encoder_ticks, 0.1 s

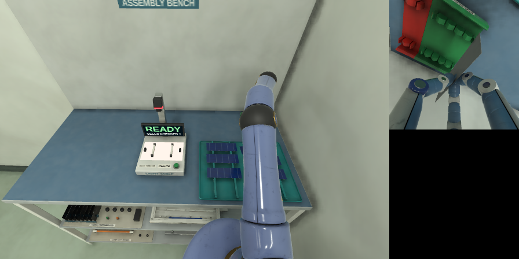R joints 0 60 -33 50 39 57 -117, 753 -150 125, 35 -2 -94, 4 100 -1, 0, tips 0 -8 147, 7 4 146, -7 4 146. Torso joints 570. Base. Head 0 46. Camera 22 151 736, 70 0 -72, 0 -100 0
2049,2736,1669,2621,2489,2698,712,0,0,-8,147,7,4,146,-7,4,146,570,0,0,2048,2048,2568

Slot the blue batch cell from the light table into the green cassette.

2051,2742,1672,2618,2490,2691,711,0,0,-2,143,3,-1,143,-4,-1,144,570,0,0,2048,2048,2568
